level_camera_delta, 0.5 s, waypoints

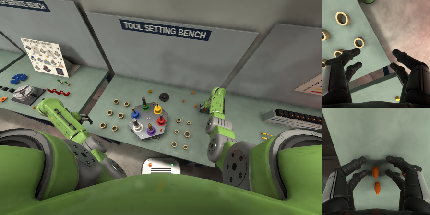R 389 840 449, 0 100 0, -97 0 25, 44, tips 18 -30 147, 18 30 146, -18 30 147, -18 -30 147. L -535 702 259, 0 100 0, -71 0 -71, 71, tips 18 43 146, 18 -43 147, -18 -43 147, -18 43 147. Base. Head 0 60. Camera 863, 0 87 50, 100 0 0

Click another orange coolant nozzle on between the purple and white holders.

R502502499500500500478t500513500i500488500m500487500r500512500 L500500500500500500501i500500500m500500500r500500500 B500500500
